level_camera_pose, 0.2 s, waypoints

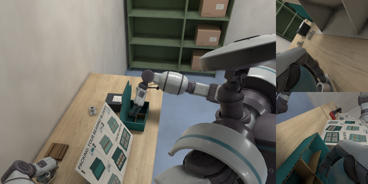R -42 962 1024, -43 90 -1, -17 -9 -98, 30, tips 21 33 153, 30 83 154, 6 83 154. L -459 962 574, -27 95 17, -51 0 -86, 24, tips 22 -36 153, 30 -78 154, 6 -81 154. Base. Camera 1018, -1 61 79, 100 1 0
R490740506457590499483491402030t500500500i500500500m500500500 L385741393473595517449500414024t500500500i500500500m500500500 B500500500

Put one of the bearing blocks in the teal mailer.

R491734506457590501480491402049t500489500i500511500m500511500 L388730395472595516450500413009t501484496i499508497m501508497
